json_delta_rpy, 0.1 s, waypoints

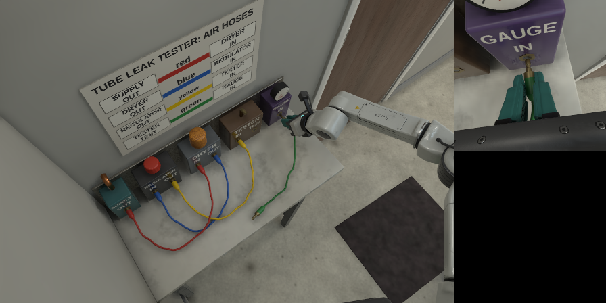R 1003 -186 59, 64 0 -77, 0 -100 0, 14. Camera 626 328 1041, 37 -25 -90, -58 -82 -1

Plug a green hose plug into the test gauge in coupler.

{"arm": {"position": {"x": 6.4, "y": 1.6, "z": -0.4}, "rotation": {"roll": -0.1, "pitch": 0.0, "yaw": 0.1}, "grip": 0.00}}
